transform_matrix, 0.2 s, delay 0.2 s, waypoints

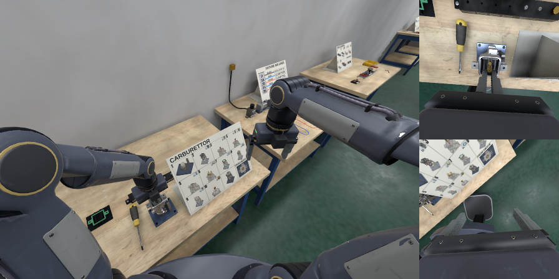R 391 -214 369, 0 0 -100, 0 -100 0, 110. L 366 189 151, 0 0 -100, 55 -84 0, 9. Base. Camera 55 -6 771, 72 -4 -69, -6 -100 0
right matrix: 1.000 -0.001 -0.001 0.391 -0.001 -1.000 0.001 -0.214 -0.001 -0.001 -1.000 0.369; gripper: 0.110
left matrix: 0.836 0.549 -0.002 0.366 0.549 -0.836 0.002 0.189 0.000 -0.002 -1.000 0.151; gripper: 0.009
base: 0.000 0.000 0.000

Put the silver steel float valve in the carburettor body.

right matrix: 1.000 -0.001 0.000 0.391 -0.001 -1.000 0.000 -0.214 0.000 0.000 -1.000 0.369
left matrix: 0.835 0.551 0.002 0.366 0.551 -0.835 0.002 0.189 0.003 0.000 -1.000 0.160; gripper: 0.030
